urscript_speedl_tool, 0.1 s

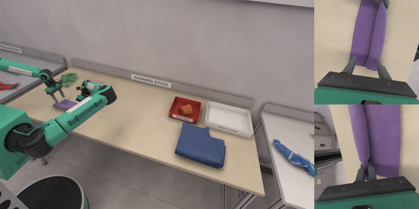R -542 870 977, -37 82 -44, 26 55 79, 10. L -714 830 1056, 21 98 -2, -32 5 -95, 61. Base. Camera 901, 4 62 78, 100 -7 0

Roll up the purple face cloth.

speedl(in_tool([-0.002, 0.019, -0.002, 0.49, 0.03, 0.11]), a=5) # right
rq_move(239) # right
speedl(in_tool([-0.004, 0.011, 0.000, 0.23, -0.01, 0.09]), a=5) # left
rq_move(114) # left
set_base([0.000, 0.000, 0.00])
